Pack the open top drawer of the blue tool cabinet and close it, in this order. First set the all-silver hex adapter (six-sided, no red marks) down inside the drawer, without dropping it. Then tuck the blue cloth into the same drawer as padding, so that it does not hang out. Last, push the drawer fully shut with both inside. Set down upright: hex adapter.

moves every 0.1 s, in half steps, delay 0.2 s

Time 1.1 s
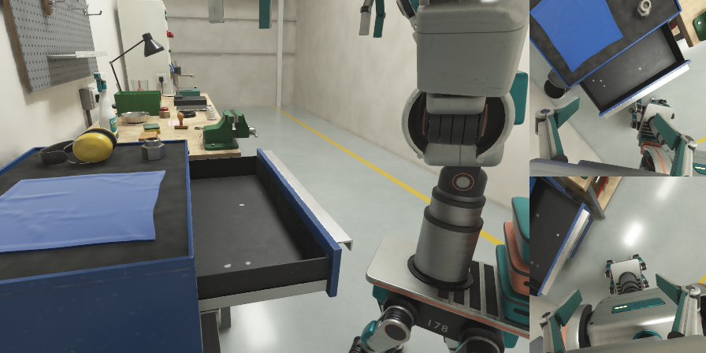C521 R579487502500600500552500586144e629455561 L492487412500600500551500586144e564455382

hold
R498508501 L498508501
R495524503499500498500e487522509 L494526505499500498500e491520503
R490544505e477544516 L490548505e484538504
R488562507497500495500e466562523 L488568507497500495500e483556501
R488568507e465564527 L488572505e487560494
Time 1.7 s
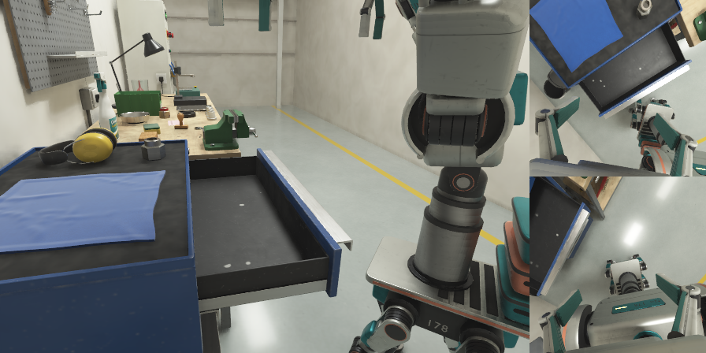C521 R579491502501600499552500586144e627458562 L492491413501600500551500586144e562458383

R498560501e468560524 L498562501e492558491
R505552497e471554521 L505550497e497554491
R499550502e470554518 L505542497e500552494
R483556509497500495500e462562522 L505538497501500502500e504550495
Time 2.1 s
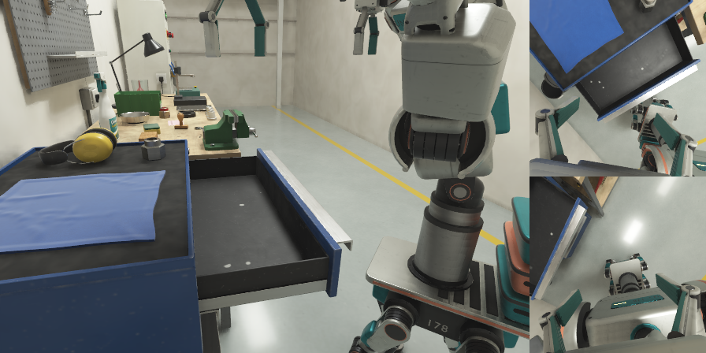C521 R577502503502600499552500586144e621469567 L491502413502600499551500586144e560468381

R478550512496500493500e463558518 L508522494e510542501
L512504493501500502500
hold
hold
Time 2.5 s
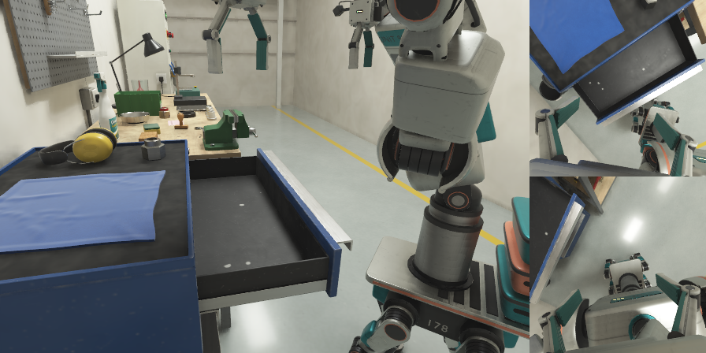C521 R574510505505600497552500586144e616478570 L491507413501600500552500586144e562475380

hold
hold
L495506503
L499500502500500500460
